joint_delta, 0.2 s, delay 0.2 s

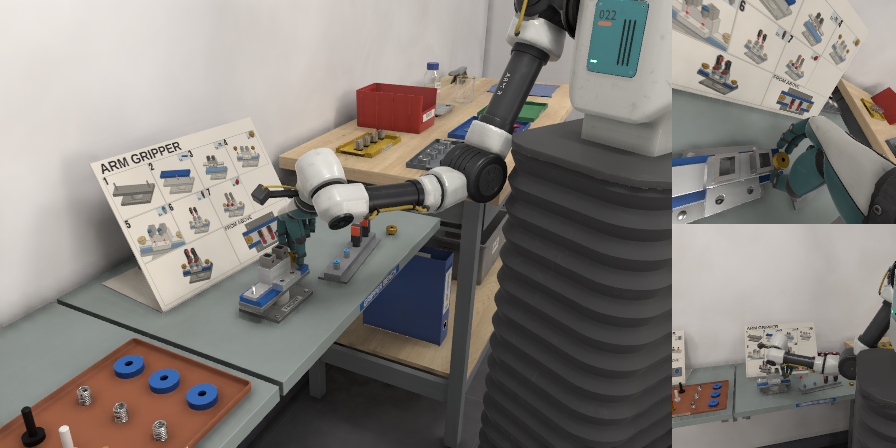R joints 21 1 75 -36 -98 91, 462 -347 74, 0 0 -100, -11 -99 0, 34, tips 14 22 124, 24 71 125, 6 71 125, -10 40 64, -22 40 57. Torso joints 457. Base. Camera 914 570 591, -47 -78 -41, -86 52 -1

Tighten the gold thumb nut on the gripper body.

R404528640571645221499t500500500i500500500m500501501r500500502l500500501 B500500500
